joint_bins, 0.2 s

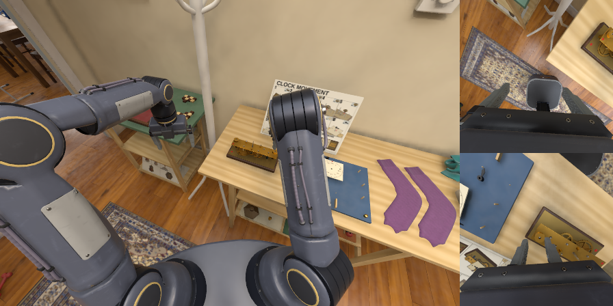R joints -24 53 -56 80 25 59 145, 548 -294 126, 0 -1 -100, -13 99 -1, 34. L joints -16 29 -1 86 -20 72 23, 496 142 250, 0 0 -100, 0 -100 0, 110. Torso joints 506. Base. Camera 50 -9 737, 62 -7 -78, -11 -99 0

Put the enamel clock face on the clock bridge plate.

139 112 137 131 112 127 73 171 128 128 128 128 128 128 128 255 128 128 128 128
